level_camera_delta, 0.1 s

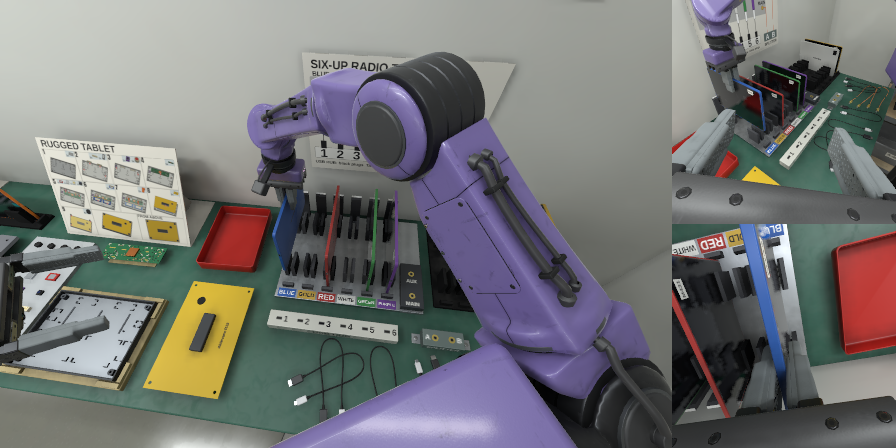R -117 502 455, 0 100 0, -99 0 13, 12. L -327 342 156, 83 33 46, 42 17 -89, 94. Base. Head -21 52. Camera 1527, 0 79 61, 100 0 0

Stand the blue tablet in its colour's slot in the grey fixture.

R500527504500499501488 L500500499 B500500500
